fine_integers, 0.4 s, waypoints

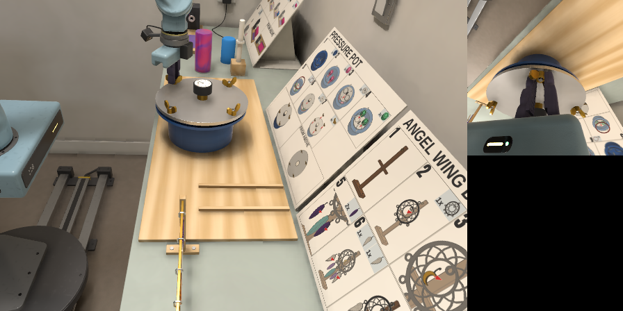R 515 134 136, 0 0 -100, 42 91 0, 14. Base. Camera 565 -737 549, 11 79 -60, 99 -8 8
51540,13382,13641,-6812,-30639,-46,1356,0,0,0

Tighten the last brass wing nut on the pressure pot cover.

51834,13238,13638,-11481,-29215,-57,0,2,15,2
